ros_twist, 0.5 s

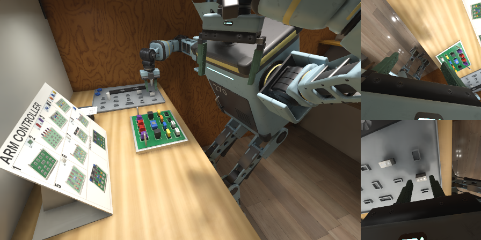R 324 -459 856, -1 0 -100, -99 14 1, 43. L 354 241 1160, 0 0 -100, 52 -86 0, 110. Base. Camera 630 556 1293, -38 -75 -54, -89 45 0

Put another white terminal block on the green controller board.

right_twist: {linear: {x: -0.001, y: 0.000, z: -0.009}, angular: {x: 0.00, y: 0.00, z: 0.00}}
right_gripper: {position: 0.043}
left_twist: {linear: {x: 0.000, y: 0.000, z: 0.000}, angular: {x: 0.00, y: 0.00, z: 0.00}}
left_gripper: {position: 0.110}
cmd_vel: {linear: {x: 0.000, y: 0.000}, angular: {z: 0.000}}
